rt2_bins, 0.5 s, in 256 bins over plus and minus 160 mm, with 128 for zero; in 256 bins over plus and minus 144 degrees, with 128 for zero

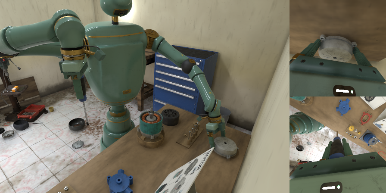R 425 -332 413, 0 0 -100, 87 -49 0, 29. L 635 284 30, 37 3 -93, -9 100 0, 105. Base. Camera 971 -456 676, -72 52 -47, 58 82 1

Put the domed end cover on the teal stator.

0 128 128 128 128 128 128 211 128 128 140 128 128 128 58 128 128 128
